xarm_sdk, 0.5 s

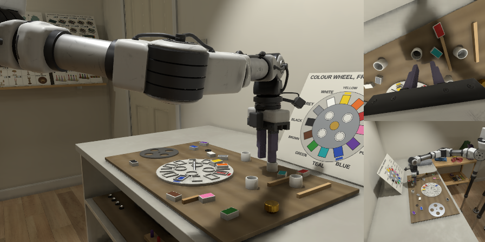R 819 -98 62, -1 0 -100, -10 -100 0, 30. Base. Camera 285 -664 273, 45 88 -15, 89 -46 -3
arm.set_servo_cartesian([819.1, -98.3, 61.9, 180.0, 0.4, -5.7])
arm.set_gripper_position(232)
base.move(0.0, 0.0, 0.0)

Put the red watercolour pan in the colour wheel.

arm.set_servo_cartesian([883.2, -157.7, 53.4, 179.8, -0.1, 9.7])
base.move(-0.2, 0.0, 0.0)
